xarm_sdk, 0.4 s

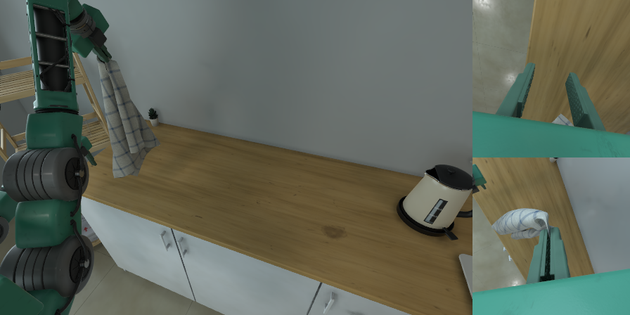R 614 46 1436, 55 24 -80, 84 -17 52, 2. L 545 290 991, 10 0 -100, 100 0 10, 48. Base. Camera 69 -570 1655, 72 29 -63, 36 -93 -3
right.set_servo_cartesian([613.7, 46.4, 1436.4, 146.8, -16.9, 89.4])
right.set_gripper_position(19)
left.set_servo_cartesian([544.6, 289.6, 990.7, 174.4, -0.2, 90.0])
left.set_gripper_position(396)
base.move(0.0, 0.0, 0.0)

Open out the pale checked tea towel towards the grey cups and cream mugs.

right.set_servo_cartesian([613.6, 43.0, 1437.3, 147.7, -20.7, 82.2])
right.set_gripper_position(0)
base.move(0.0, -0.3, 0.0)
